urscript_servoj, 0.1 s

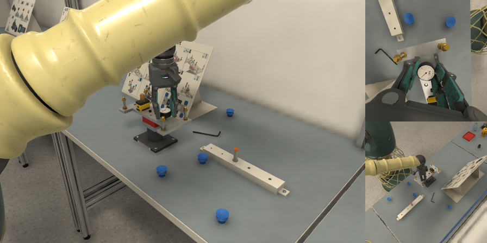R joints 125 39 46 117 -73 -61 -161, 657 -167 141, 0 0 -100, -69 72 0, 38. Torso joints 643. Camera -61 -647 576, 76 44 -48, 50 -87 -1
servoj([2.1841, 0.6818, 0.7975, 2.0335, -1.2697, -1.0717, -2.8167])
rq_move(170)
set_torso([0.643])

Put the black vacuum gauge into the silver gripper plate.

servoj([2.1802, 0.6812, 0.7935, 2.0334, -1.2751, -1.0656, -2.8154])
rq_move(191)
